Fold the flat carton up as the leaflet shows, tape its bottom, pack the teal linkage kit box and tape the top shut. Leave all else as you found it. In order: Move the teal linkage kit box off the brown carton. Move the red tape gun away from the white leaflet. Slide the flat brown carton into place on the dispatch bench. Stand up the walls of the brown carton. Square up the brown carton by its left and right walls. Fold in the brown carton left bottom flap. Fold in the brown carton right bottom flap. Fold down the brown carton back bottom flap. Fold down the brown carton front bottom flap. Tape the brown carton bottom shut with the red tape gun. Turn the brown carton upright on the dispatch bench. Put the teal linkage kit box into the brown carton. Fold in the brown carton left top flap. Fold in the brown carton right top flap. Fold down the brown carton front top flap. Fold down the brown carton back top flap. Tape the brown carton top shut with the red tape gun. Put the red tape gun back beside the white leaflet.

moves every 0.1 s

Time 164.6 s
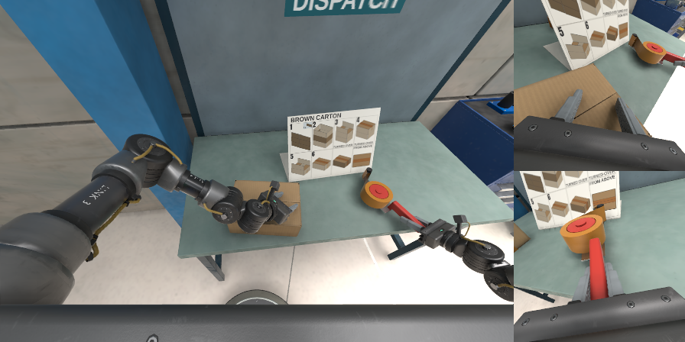C551 R639676335458546578589506545022e646590262 L526659343560557557569500427060e428587328 E500552

R467470513490491513500
R465473513489491515500
R466474514489491515500
R466475513489491515500
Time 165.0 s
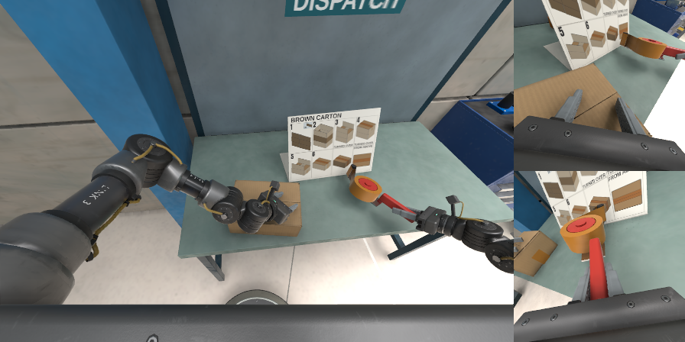C551 R626666339441550563580528553022e650577264 L526659343560557557569500427060e429587328 E500552

R466474513489492515500
R465473513488491515500
R465470513486492514500
R464466513485492512500e500487509
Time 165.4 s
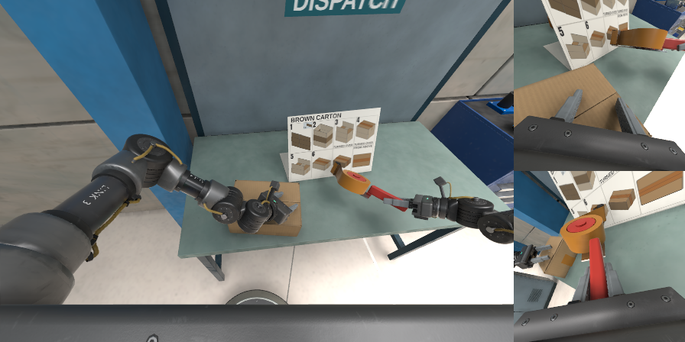C551 R613656343426550546568551553022e650571269 L526659343560557557569500427060e429587328 E500552

R465461512485493510500e500484510
R465457511484492509500e499483511
R466454511483493508500e497479516
R465453511482493507500
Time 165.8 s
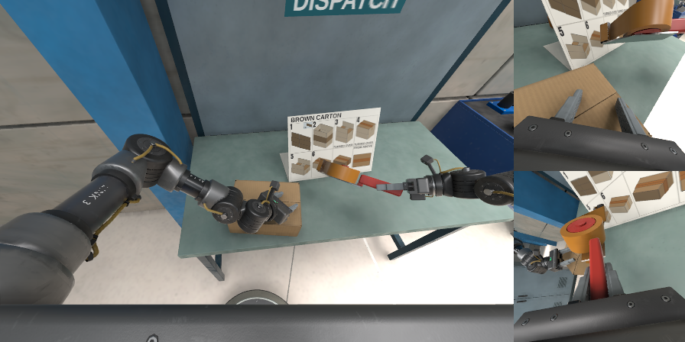C551 R600640347418551526557569545022e649563273 L526659343560557557569500427060e429587328 E500552

R465456511482494506500
R464461511482493504500
R464465512481493503500
R463469514481493503500
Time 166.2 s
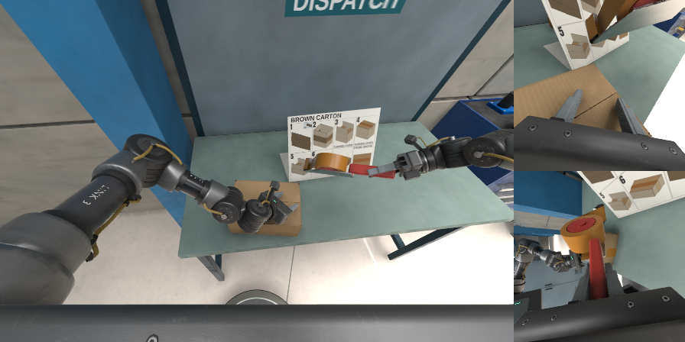C551 R587626350416553504552580530022e645554284 L526659343560557557569500427060e429587328 E500552

R462475515481493502500
R461480516481493502500
R461481516481493501500
R462482516481493501500
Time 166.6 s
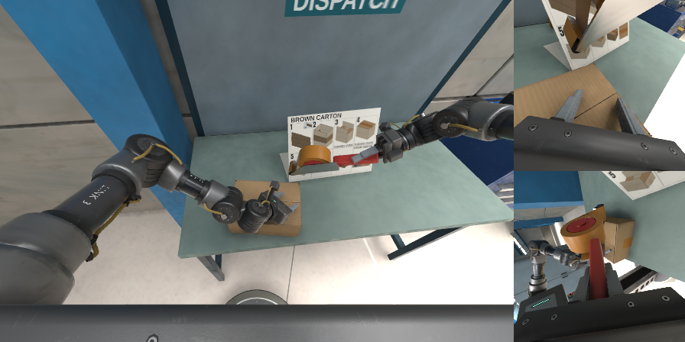C551 R572618355416552482550585513022e634550301 L526659343560557557569500427060e429587328 E500552

R459481515482492500500
R456482514483493499500
R450484509486495498500
R446487504490497496500
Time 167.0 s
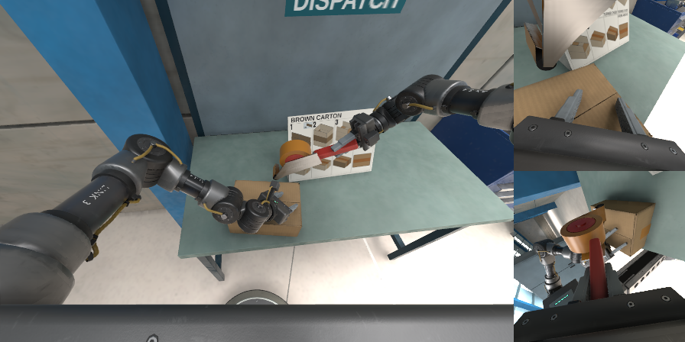C551 R554611359421550464553585499022e617547316 L526659343560557557569500427060e429587328 E500552

R442490499495498495500
R441492496498499495500
R442493495499500494500
R442493495499500494500
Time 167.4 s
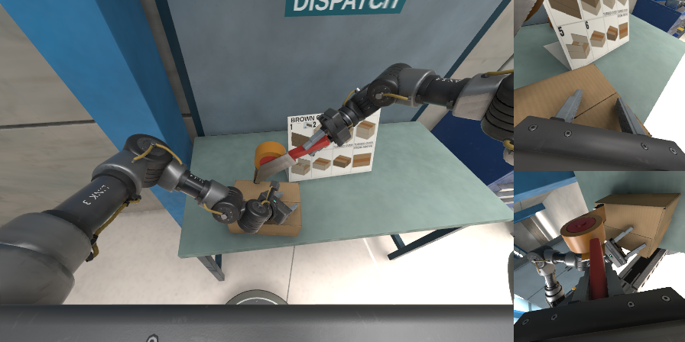C551 R532609357427557462563578496022e608546322 L526659343560557557569500427060e429587328 E500552

R441493495500500494500
R441493495500500494500
R442493495499500494500e463493514
R442493495499500494500
